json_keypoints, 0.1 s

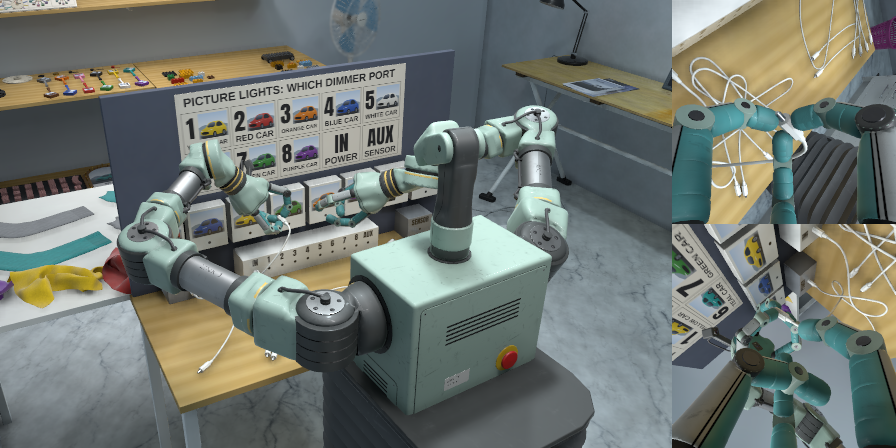R 484 -43 258, 65 59 -48, -76 51 -40, 33, tips 0 28 103, 20 11 146, -20 11 146. L 554 35 215, -5 -66 -75, -5 -75 66, 13, tips 0 15 132, 12 -7 132, -12 -9 132. Base. Camera -667 623 924, 76 -45 -47, -51 -86 0
{"right": {"points": [405.9, -113.8, 316.3, 504.1, -57.0, 269.1, 463.7, -29.7, 247.9], "thumb": [0.0, 28.1, 102.8], "index": [19.8, 11.3, 146.3], "middle": [-20.0, 11.1, 146.3]}, "left": {"points": [560.1, 114.8, 304.7, 553.5, 23.0, 225.8, 555.3, 47.9, 203.8], "thumb": [0.0, 15.3, 132.0], "index": [12.1, -6.8, 131.7], "middle": [-12.1, -8.5, 132.2]}, "base": [0.0, 0.0, 0.000]}

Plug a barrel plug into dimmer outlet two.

{"right": {"points": [408.1, -91.5, 314.1, 505.8, -32.1, 269.1, 465.4, -4.6, 248.9], "thumb": [0.0, 28.0, 102.8], "index": [20.4, 11.3, 147.1], "middle": [-20.2, 11.1, 146.3]}, "left": {"points": [551.7, 124.5, 302.6, 551.1, 32.9, 224.5, 551.1, 47.1, 210.4], "thumb": [0.0, 13.4, 130.8], "index": [11.0, -5.4, 130.9], "middle": [-11.2, -6.0, 131.1]}, "base": [0.1, -0.1, 0.000]}
